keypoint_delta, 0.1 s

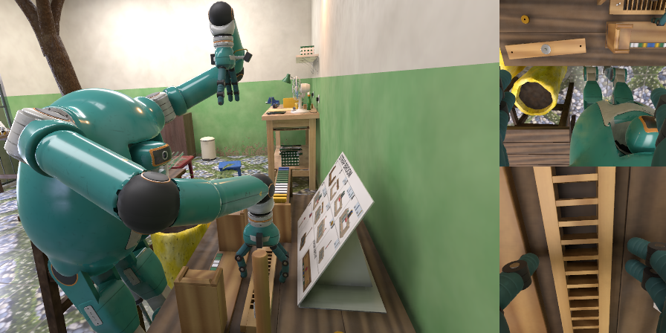R 7 478 651, 0 100 0, 99 0 -15, 83, tips 0 -51 146, 12 49 147, -12 49 147. L -71 44 931, 0 100 0, -20 0 -98, 126, tips 0 75 145, 12 -74 147, -12 -74 147. Base. Camera 504, -2 28 96, 100 6 0

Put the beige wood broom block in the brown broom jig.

R500508500496500501505500499t500500500i500500500m500500500 L500500500
